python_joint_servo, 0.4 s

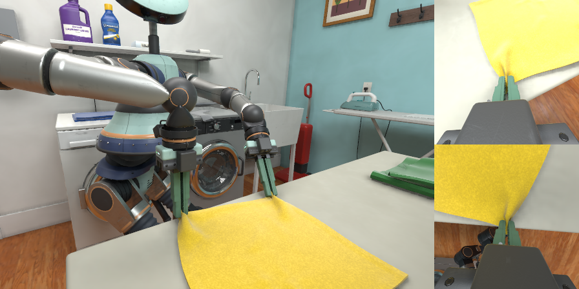R joints 54 99 -64 121 -91 80 -112, 296 -435 825, 0 -1 -100, -70 -71 1, 4. L joints 77 -20 -92 52 72 -42 9, 480 -291 817, 28 -62 -74, -92 -40 -2, 4. Torso joints 255. Camera 449 -823 1079, -19 95 -26, 98 20 2
right.servo_j([0.949, 1.727, -1.114, 2.116, -1.584, 1.397, -1.947])
right.gripper.move(0.004)
left.servo_j([1.336, -0.347, -1.608, 0.904, 1.251, -0.734, 0.153])
left.gripper.move(0.004)
torso.move(0.255)

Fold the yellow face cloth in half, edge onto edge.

right.servo_j([0.964, 1.680, -1.072, 2.159, -1.585, 1.455, -1.907])
right.gripper.move(0.000)
left.servo_j([1.368, -0.111, -1.632, 1.307, 1.095, -0.784, 0.429])
left.gripper.move(0.000)
